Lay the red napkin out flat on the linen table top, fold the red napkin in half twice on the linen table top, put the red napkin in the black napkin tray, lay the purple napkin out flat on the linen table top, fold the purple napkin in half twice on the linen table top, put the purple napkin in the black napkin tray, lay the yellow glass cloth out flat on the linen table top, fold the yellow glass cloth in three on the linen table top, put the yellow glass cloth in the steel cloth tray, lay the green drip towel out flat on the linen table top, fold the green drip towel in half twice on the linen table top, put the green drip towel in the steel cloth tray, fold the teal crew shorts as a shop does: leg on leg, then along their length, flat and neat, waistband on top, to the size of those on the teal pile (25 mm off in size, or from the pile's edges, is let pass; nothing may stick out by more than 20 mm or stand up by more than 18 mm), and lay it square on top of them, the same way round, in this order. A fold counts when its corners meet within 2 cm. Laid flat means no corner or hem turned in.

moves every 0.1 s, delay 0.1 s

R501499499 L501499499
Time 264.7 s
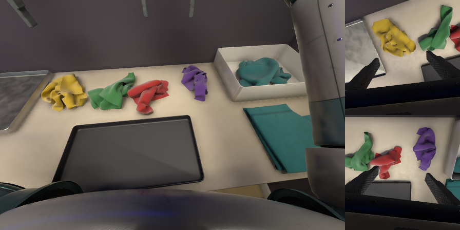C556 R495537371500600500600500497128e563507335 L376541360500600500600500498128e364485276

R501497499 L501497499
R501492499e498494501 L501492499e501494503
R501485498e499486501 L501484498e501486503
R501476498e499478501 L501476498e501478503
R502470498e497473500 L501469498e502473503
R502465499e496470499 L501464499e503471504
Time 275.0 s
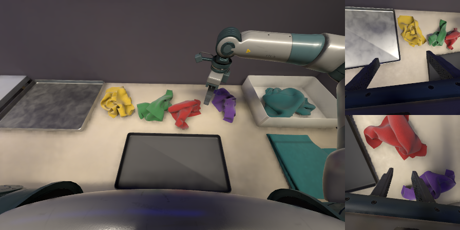C556 R543617355500600500543500590050e622547324 L354556341536589527593463499128e335528244

L529528512506509491500
L534535514504510492500
L540544516502512494500
L546552516500514497500e503549533
L553555518499516499500e507546539
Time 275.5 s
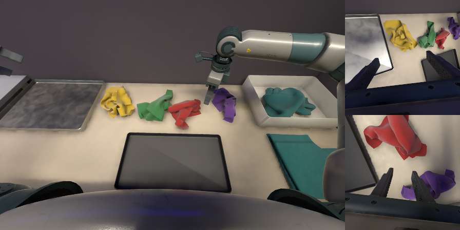C556 R543617355500600500543500590050e622547324 L365568346550582528586452484128e333548250

L560552518499518500500e511538544
L566548518499520501500e514537549
L570543517500521503500e518531553
L573538516501521504500e520525555
L574531514502522505500e523519556
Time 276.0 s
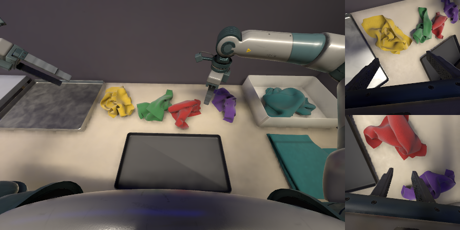C556 R543617355500600500543500590050e622546324 L389590354555582512580452463128e337565268

L574526511503522506500e525513556
L572521508504523507500e527507555
L570518505504523508500e529501554
L566515503505523509500e530496553
L562512501505522509500e531492551
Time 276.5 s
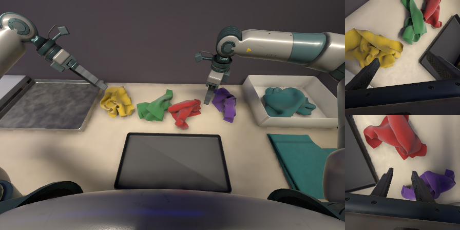C556 R543617355500600500543500590050e622546324 L419602359549587498567460438128e347570290

L558510499506521510500e531488547
L552508498506521511500e532484545
L547506496506520511500e531481541
L541506495506519511500e531480538
L536504495506518511500e530478534
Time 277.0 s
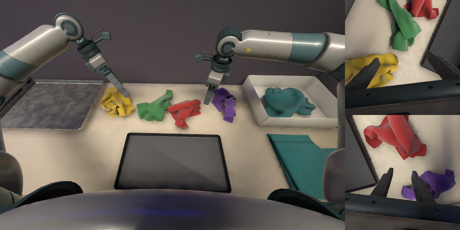C556 R542617355500600500543500590050e622546324 L442607359534594491549474417128e359565309

L531503495506517511500e528477530
L526503496506515511500e528478527
L522503496506514510500e527478524
L518502496506513510500e524478521
L515501496505512509500e522479518
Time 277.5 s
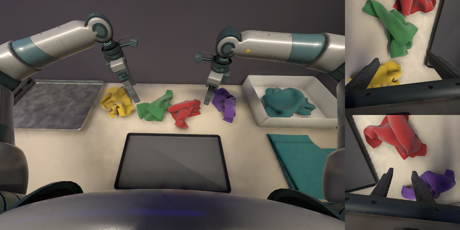C556 R542618355500600500543500590050e622547324 L455609358517598493531488406128e370556321

L512500497505510508500e520482515
L509499498504508507500e517482512
L507501497503507506500
L505500498503506505500e513488508
L503499498502505504500
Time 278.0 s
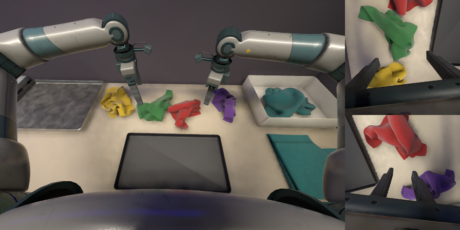C556 R542617355500600500543500590050e622547324 L460610357504600498518497402128e378547327

L502499499502504503500
L501499498501502502500
hold
hold
hold
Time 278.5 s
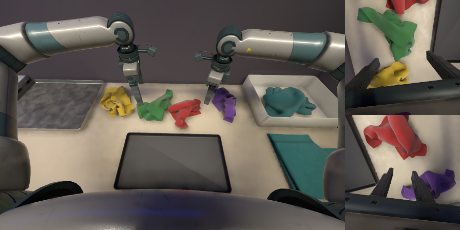C556 R542616355500600500543500590050e622546324 L461609357500600500513500401128e380544329

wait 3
L501498498
hold
hold
L500499499
hold
hold
L503510499500500500485
L506522500500500500460
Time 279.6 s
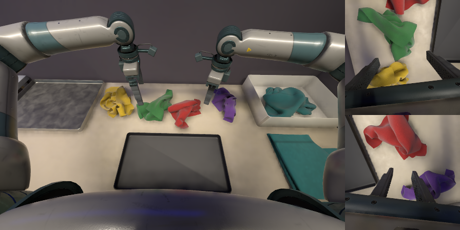C556 R542616355500600500543500590050e622546323 L461609357500600500513500401126e381544329

L511539500500500500466e511520508
L514550501500500500462
L513555501
L510553500
L505545499
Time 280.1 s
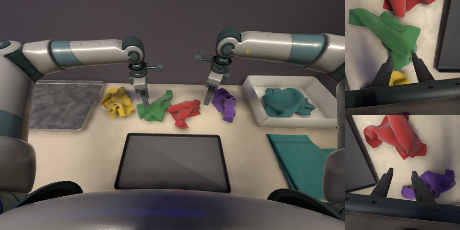C556 R542618355500600500543500590050e621547324 L465628357500600499513499401050e384554331

L502535499
L500526498
L500519499
hold
L500505499
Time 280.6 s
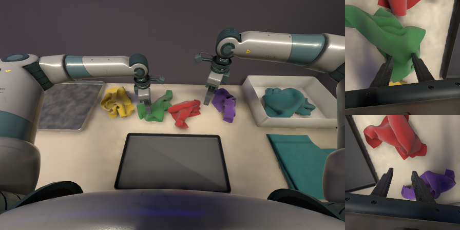C556 R542618355500600500543500590050e622547324 L466641358500600500513500401050e386563332

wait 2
L500499499
hold
L500499499500500500490
L500499499500500500490
hold
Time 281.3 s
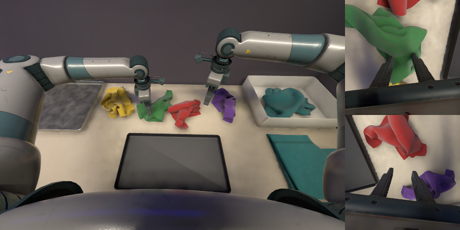C556 R542618355500600500543500590050e622547324 L466642357500600500513500401046e386563332

hold
L500499499500500500490
L500499499500500500490
L500499499500500500503
hold
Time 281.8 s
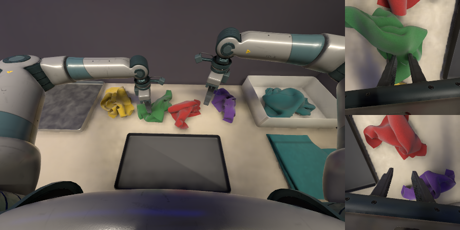C556 R542618355500600500543500590050e622547324 L466642357500600500513500401030e386563331

L500499499500500500490
L500499499500500500490
L500499499500500500490
hold
L500499499500500500490
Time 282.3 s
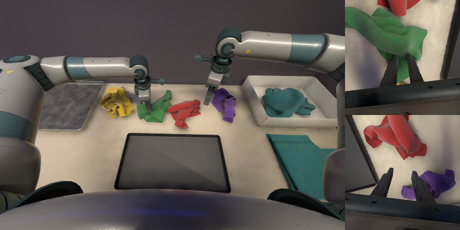C556 R542618355500600500543500590050e622547324 L466642357500600500513500401023e386563332

L500499499500500500490
L500499499500500500497
L500499499501500500503
L500499499501500500492
hold
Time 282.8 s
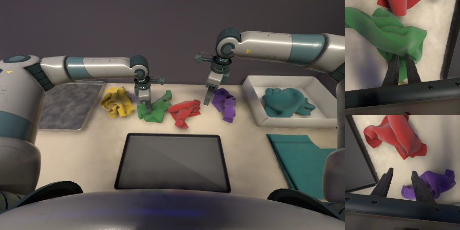C556 R542618355500600500543500590050e622547324 L466642357500600500513500401013e386563332

hold
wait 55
L498492499
L497483499
L495470499500500500495e497482500
L495461499
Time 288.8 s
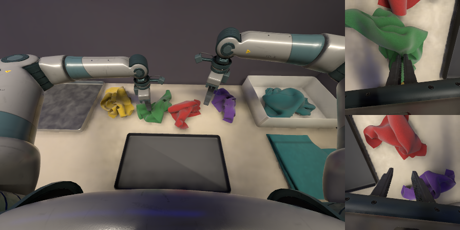C556 R542618355500600500543500590050e622547323 L466640357500600500513500401007e385562331

L494454500
L494452500
L494452499
L494453499
L495460498e498476498
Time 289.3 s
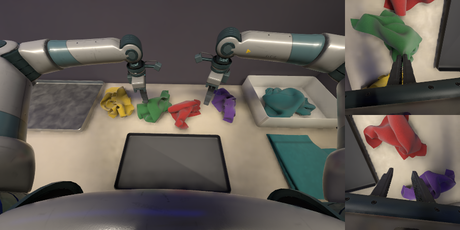C556 R542618355500600500543500590050e622547324 L463620358500600500513500401004e382550330

L496468499
L498480499
L499489499
hold
hold
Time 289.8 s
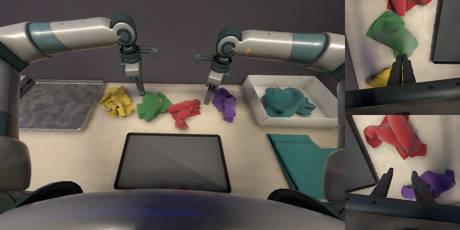C556 R542617355500600500543500590050e622546324 L462610358500600500513500401004e382544330

hold
hold
L500489499
L500478499
L499461499
L498448498
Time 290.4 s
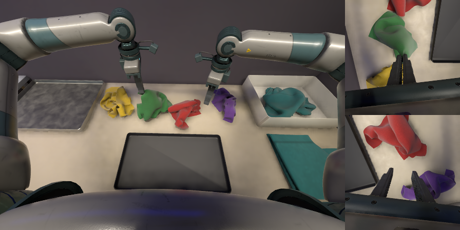C556 R542617355500600500543500590050e622546323 L462605358500600500513500401004e382543329

L497440498
L497436498
L495436498e504465495
L493436498
L491436498e503459490
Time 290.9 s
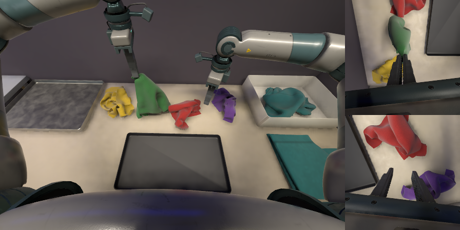C556 R542617355500600500543500590050e622546323 L461581357500600500513500401004e382531328

L490437497e502456487
L487438494e500451481
L483439491e496451476
L477443484e491452469
L472447478e485460466
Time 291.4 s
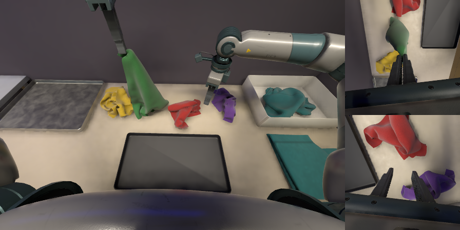C556 R542617355500600500543500590050e622547323 L455556356500600500513500401004e382512321

L467454471e479465461
L463461467
L459470463e470486461
L456478460499502501500e467491457
L453487459499504501500
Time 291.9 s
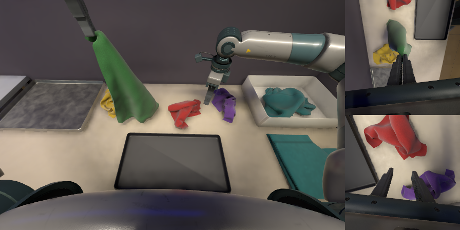C556 R542617355500600500543500590050e622547324 L441539344500600501513501401004e372499305

L453493457499506501500e463508458
L454497457499507500500
L454499456499507500500
L455499455499507500500e466522462
L456499456500507501500e469518458
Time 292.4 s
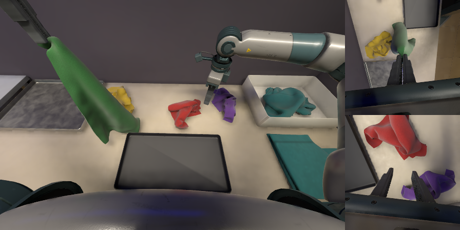C556 R542617355500600500543500590050e622546324 L422537326500600500505500400004e357502287

L463499461500506501500
L472499469500505501500
L483499481
hold
hold
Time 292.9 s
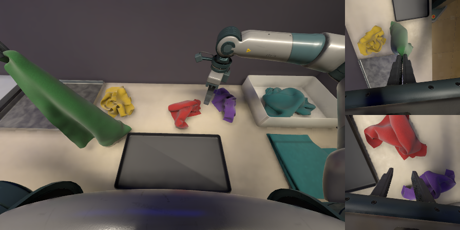C556 R543617355500600500543500590050e622547324 L409537314500600501498501400004e347509274

hold
hold
hold
hold
hold
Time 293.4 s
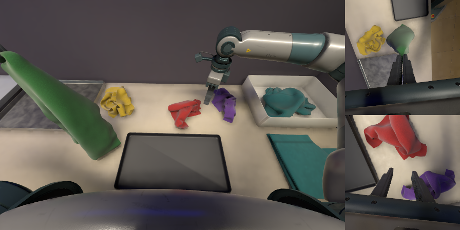C556 R542617355500600500543500590050e622547324 L409537313500600500498500400004e346510273

hold
hold
hold
hold
hold
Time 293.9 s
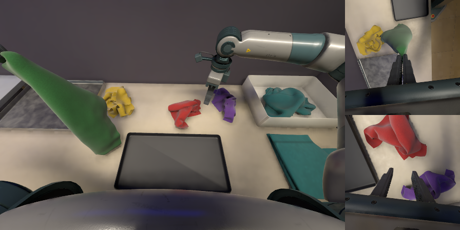C556 R542617355500600500543500590050e622547324 L409537313500600500498500400004e346510273

hold
hold
hold
hold
hold
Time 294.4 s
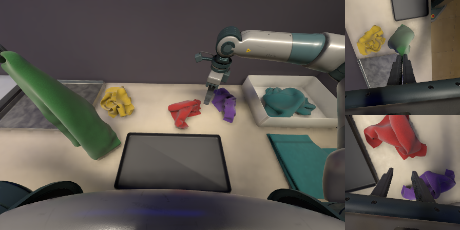C556 R542617355500600500543500590050e622547324 L409537313500600500498500400004e346510273

hold
hold
hold
hold
hold
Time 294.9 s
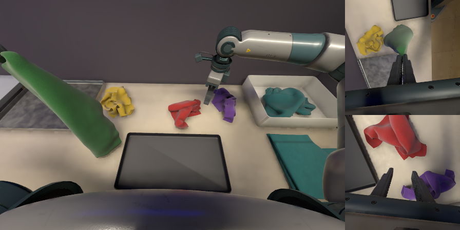C556 R542617355500600500543500590050e622547324 L409537313500600500498500400004e346510273

hold
hold
hold
hold
hold
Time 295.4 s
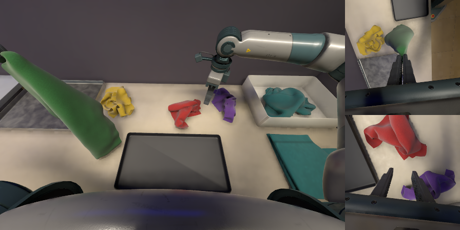C556 R542617355500600500543500590050e622547324 L409537313500600500498500400004e346510273

hold
hold
hold
hold
hold
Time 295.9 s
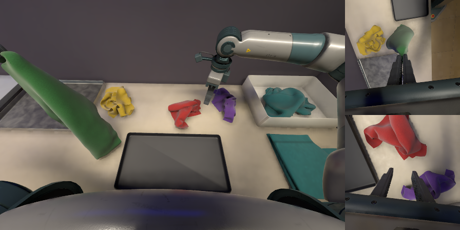C556 R542617355500600500543500590050e622547324 L409537313500600500498500400004e346510273

hold
L491494496500500502500e500491487
L480490495500500504500e500483474
L471486493500500506500e500475463
L466484491501501507500e502473459
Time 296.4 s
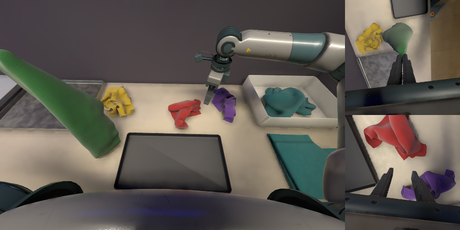C556 R542617355500600500543500590050e622546324 L405535313497600500498500400004e346507269

L469485492501501507500e504475463
L478489495
hold
L496497499500500502500
hold
